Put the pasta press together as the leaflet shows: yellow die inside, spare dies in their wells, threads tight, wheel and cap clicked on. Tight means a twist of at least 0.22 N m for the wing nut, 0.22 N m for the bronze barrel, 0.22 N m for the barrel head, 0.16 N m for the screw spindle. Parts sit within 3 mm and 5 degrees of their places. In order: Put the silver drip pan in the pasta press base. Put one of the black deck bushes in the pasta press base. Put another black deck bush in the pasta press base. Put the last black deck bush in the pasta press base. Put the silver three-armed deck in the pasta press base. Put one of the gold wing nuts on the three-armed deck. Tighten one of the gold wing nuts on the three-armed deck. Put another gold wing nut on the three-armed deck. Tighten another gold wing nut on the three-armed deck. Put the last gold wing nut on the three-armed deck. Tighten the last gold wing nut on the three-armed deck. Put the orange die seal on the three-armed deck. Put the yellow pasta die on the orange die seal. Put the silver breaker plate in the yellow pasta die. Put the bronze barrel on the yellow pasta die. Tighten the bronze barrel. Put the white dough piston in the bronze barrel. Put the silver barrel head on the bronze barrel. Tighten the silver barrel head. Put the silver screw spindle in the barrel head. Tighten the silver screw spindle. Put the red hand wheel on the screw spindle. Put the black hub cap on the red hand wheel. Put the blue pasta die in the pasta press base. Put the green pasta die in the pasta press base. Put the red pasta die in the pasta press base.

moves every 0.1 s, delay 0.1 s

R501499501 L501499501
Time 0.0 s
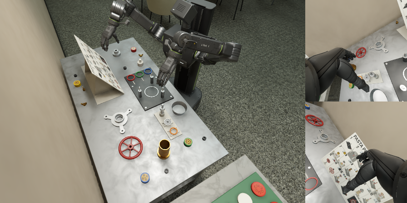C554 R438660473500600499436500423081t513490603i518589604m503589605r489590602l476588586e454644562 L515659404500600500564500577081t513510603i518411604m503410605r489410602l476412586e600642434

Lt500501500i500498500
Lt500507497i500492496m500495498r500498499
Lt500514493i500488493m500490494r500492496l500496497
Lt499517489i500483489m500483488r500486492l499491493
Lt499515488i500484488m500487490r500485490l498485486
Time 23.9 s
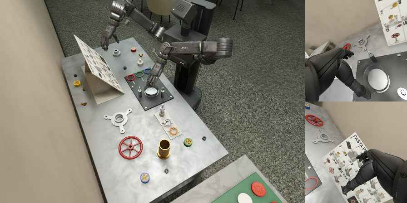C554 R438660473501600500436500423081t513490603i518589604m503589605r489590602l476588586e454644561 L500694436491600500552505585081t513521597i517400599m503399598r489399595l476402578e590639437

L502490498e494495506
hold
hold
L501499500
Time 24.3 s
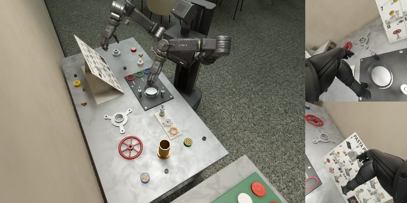C554 R438660473501600499436500423081t513490603i518589604m503589605r489590602l476588586e454644562 L501691435499600500552501585081t513521597i517400599m503399598r489399595l476402578e588637439

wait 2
Li501498498l500500501
Lt500498502i501501500m501502501r500508503l500501502
Lt500494504i502506503m501505504r500537503l501518510
Lt502491505i502508504m502509506r501562482l504548508
Lt501491505i502507503m502509506r502556460l506561484
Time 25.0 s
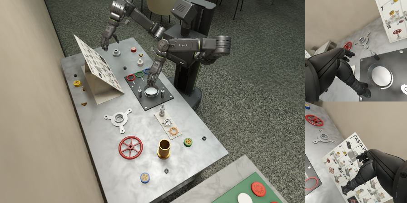C554 R438660473501600500436500423081t513490603i518589604m503589605r489590602l476588586e454644562 L501691435499600500552501585081t512518600i519406602m504402601r489422600l477412585e588637439

Ll505545462
Lt499497501l502519467
Lr501499493l501502483
Lr501500496
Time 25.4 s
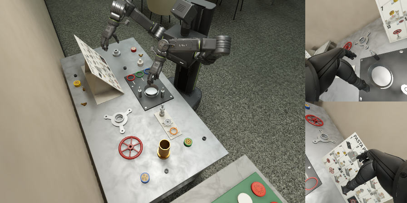C554 R438660473501600499436500423081t513490603i518589604m503589605r489590602l476588586e454644562 L501691435499600500552501585081t513510603i520411604m506410606r491467560l482467554e588637439

Lr500499497
Lr500500498l500500498
Lr500500499
Lt500498501i500502501m500503500l500500499
L506500496t500499501i500501501m500502500
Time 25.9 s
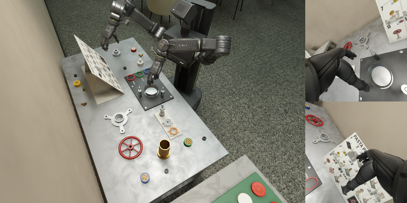C554 R438660473501600499436500423081t513490603i518589604m503589605r489590602l476588586e454644562 L501691435499600500552501585081t513510603i520411604m506410606r492466556l482467550e588637439

L513500489500499500500t500497501i500502501m500503500
L522500480500498500500
L530500473500497500500t500497501m500500499
L537499467500496500500t500497501m499500500e536511490
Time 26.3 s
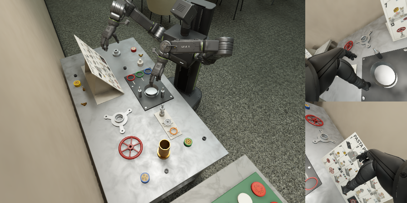C554 R438660473501600499436500423081t513490603i518589604m503589605r489590602l476588586e454644562 L505691431499600500551501586081t513508604i520414605m506413606r492466556l482467550e591638438

L542498464500496500500t500492502i500502501m500502500r500500498l500500499e541513491
L545498461500496500500t500498500i500502500m500504500r500500499l501500500e543515492
L547498461500496499500t500498500i500501500m500502500
L547498460500495499500t500504499i500499500r500500501l500500501
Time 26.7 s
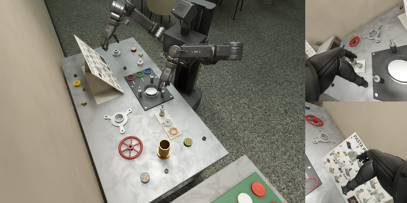C554 R438660473501600499436500423081t513490603i518589604m503589605r489590602l476588586e454644562 L519691418499600500547500588075t513503605i520416606m505416605r492466555l483467550e607643434

L547498460500495499500t500502500i500501500m500501500
L546498459499495499500t500496501i500503501m500503500r500500499l500500499
L544499458499495499500t500497500i500502500r499500500l501500500e534523498
L543500457499495500500t500497499i500503499m500504500r499500500l501500500e530523499
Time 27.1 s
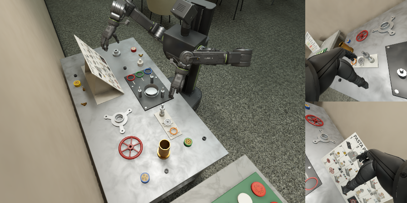C554 R438660473501600500436500423081t513490603i518589604m503589605r489590602l476588586e454644562 L532690406499600500543500590073t513503605i520417606m505417605r492466555l482467550e617649432

L541503456500496500500t500499499i500502499m500504500r500500501l500500501e526522499
L540506455500496500500t500498499i500503499m500504500
L538509455499496499500t500497500i500501500m500502500
L538512454499495499500t500499500i500501500
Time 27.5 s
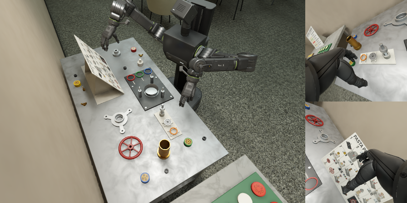C554 R438660473500600499436500423081t513490603i518589604m503589605r489590602l476588586e454644562 L546692390499600500539500592066t513499604i520421605m505422605r492466556l482467550e628659431

L537513453499495499500t500498500i500502500m500501500
L537513452499495500500t500493501i500505501m500503500r500500498l500500498e511527494
L537513452499496500500t500496500i500504500r500500499l500500499e509525494
L537514453499496500500i500501500m500501500
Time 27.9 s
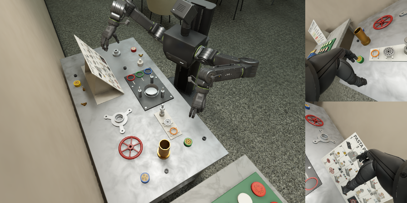C554 R438660473500600500436500423081t513490603i518589604m503589605r489590602l476588586e454644562 L556695376499600500535500594060t513496605i520424606m505424605r492466555l482467550e631665430

L536515454500496499500t500495500i500503500m500503500r500500499l500500499
L534521456499496499500t500499500m500503500r500500501l500500501
L532527459499496500500t500498500i500502500m500502500
L525533467499497500500t500501500i500499500e502522494
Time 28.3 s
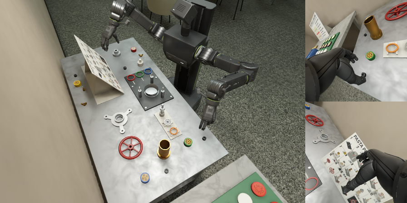C554 R438660473500600500436500423081t513490603i518589604m503589605r489590602l476588586e454644562 L568702360500600500530500595053t513493605i520427606m505427605r492466555l482467550e634672428

L517536478i500499500e502523495
L510534487t500496500i500502500m500503500r500500499l501500499
L505529494t500498500r499500500l501500500
L502519497t500498500i500504500m500504500r500500501
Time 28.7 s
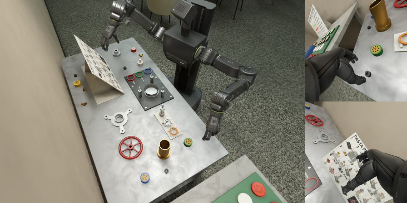C554 R438660473500600500436500423081t513490603i518589604m503589605r489590602l476588586e455644561 L572712354500600500529500596051t513491605i520427606m505428605r492466555l482467550e634678427

Li500500499m500501500r500500501
Lt500495500i500502500m500503500r500500499l500500499
Lt499500500i500502500m500501500r500500499l499500500
L500499501i500502500l499500500
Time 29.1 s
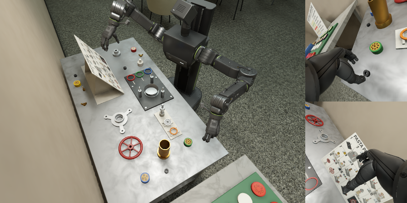C554 R438660473500600500436500423081t513490603i518589604m503589605r489590602l476588586e455645561 L573716353500600500529500596046t513489605i520430605m505431605r492466555l482467550e635680427

Lr500500501l500500501
Lt500501500l501500500
hold
L499498502
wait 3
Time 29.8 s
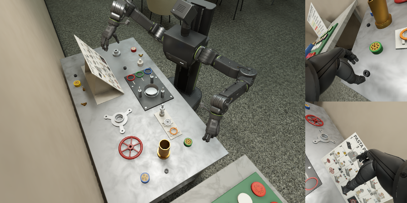C554 R438660473500600500436500423081t513490603i518589604m503589605r489590602l476588586e455645561 L572716353500600500529500596046t512490605i520431605m505431605r492466556l482467550e635680427

L500502501t500499500i500501500m500501500
L500506501t500496499i500502500m500502499r500500499
L501511501t500498500m500501500
L502515501t500496500i500502500m500502500
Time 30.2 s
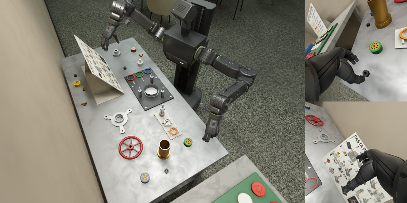C554 R438660473500600500436500423081t513490603i518589604m503589605r489590602l476588586e455645561 L572717353500600500529500596043t513488604i520432605m505433605r492466555l482467550e635680427

L502517501t500500501
L502518502t500496500i500502500m500502500e503511499
L501517501t500500499i500501500
L501516501t500500499i500501500
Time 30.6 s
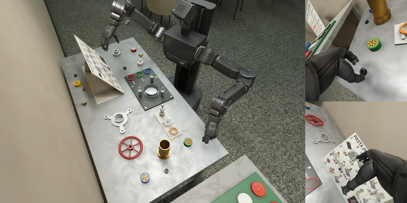C554 R438660473500600500436500423081t513490603i518589604m503589605r489590602l476588586e455644561 L573722353500600500529500596039t513486605i520434605m505434605r492466555l482467550e635682427

L500513501t500501500i500501500
L500510502
hold
hold
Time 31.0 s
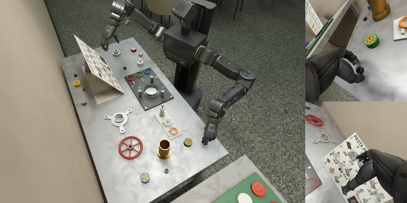C554 R438660473500600500436500423081t513490603i518589604m503589605r489590602l476588586e454644562 L573727354500600500529500596039t513486605i520435605m505435605r492466555l482467550e636684427

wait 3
L500500501
L501501500
hold
L501501500
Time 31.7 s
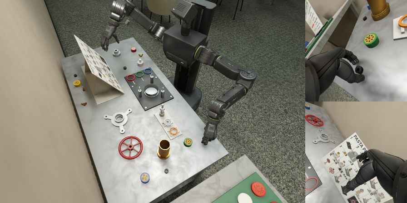C554 R438660473500600500436500423081t513490603i518589604m503589605r489590602l476588586e454644562 L573728354500600500529500596039t513486605i520435605m505435605r492466555l482467550e636685427

L501501501
L501502501
L501502501499499500500
L501502500
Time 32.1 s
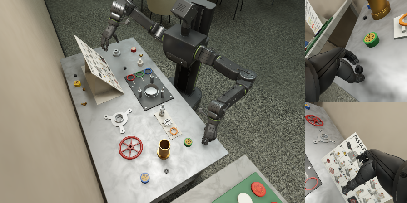C554 R438660473500600500436500423081t513490603i518589604m503589605r489590602l476588586e454644562 L573728353500600500529500596039t513486605i520435605m505435605r492466555l482467550e636685427

L500499501500500500500m500501500
hold
hold
hold
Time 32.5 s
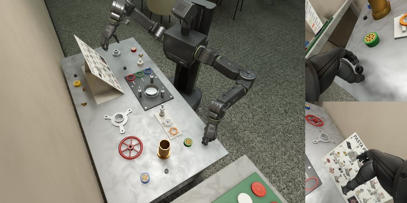C554 R438660473500600500436500423081t513490603i518589604m503589605r489590602l476588586e454644562 L573728353500600500528500596038t513486605i520435605m505435605r492466555l482467550e636685427

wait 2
Lt500499500
L500498501t500493499i500503500m500503500
Lt501487498i500506500m500506499r500500498l500500498
Lt501484497i500508499m500507498
Lt501487497i499507499m500507498r500500497l501500498
